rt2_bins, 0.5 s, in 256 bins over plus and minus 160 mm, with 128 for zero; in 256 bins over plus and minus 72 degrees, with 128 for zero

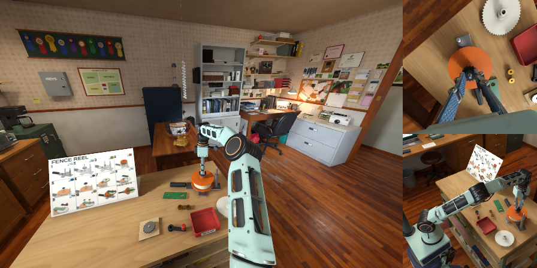R 641 -192 140, 0 0 -100, -91 42 0, 25. Camera 5 98 682, 84 -37 -39, -40 -92 0

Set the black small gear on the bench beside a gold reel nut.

0 127 128 133 128 128 128 230
